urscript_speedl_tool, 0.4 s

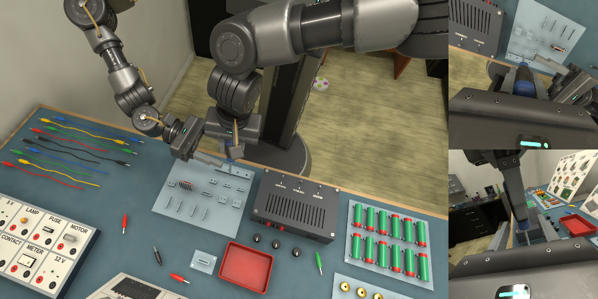R -11 546 330, 91 9 -40, -40 0 -92, 58. L 9 521 322, -2 100 2, -98 -3 20, 29. Base. Camera 719, -1 85 53, 100 2 0

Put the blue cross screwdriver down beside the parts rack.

speedl(in_tool([-0.001, 0.001, 0.036, 0.00, 0.00, 0.00]), a=5) # right
rq_move(121) # right
speedl(in_tool([0.001, 0.000, -0.001, 0.00, 0.00, 0.00]), a=5) # left
rq_move(255) # left
set_base([0.000, 0.000, 0.000])
